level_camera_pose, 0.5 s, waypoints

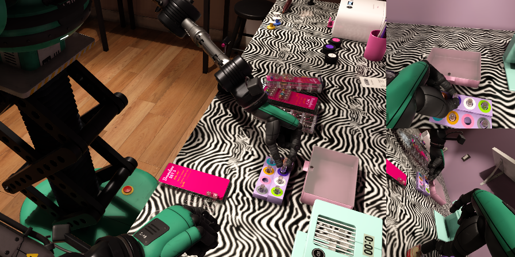R 10 499 292, 56 82 11, 54 -47 70, 40, tips 15 9 125, 15 84 126, 6 43 74, -10 40 66, -22 40 60. L 197 562 535, 4 84 -54, -99 -2 -11, 0, tips 15 -37 124, 16 -57 126, 7 -44 66, -10 -42 59, -21 -40 53. Camera 614, 0 66 75, 100 0 0
R502625323556582511554453570040t500500500i500500500m500500500r500500500l500500500 L549640384504584446401498489000t500500500i500500500m500500500r500500500l500500500

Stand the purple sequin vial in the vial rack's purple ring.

R502625323556582511554453570039t500499500l500500499 L549641384t501493497i501507497m500500501r500500501
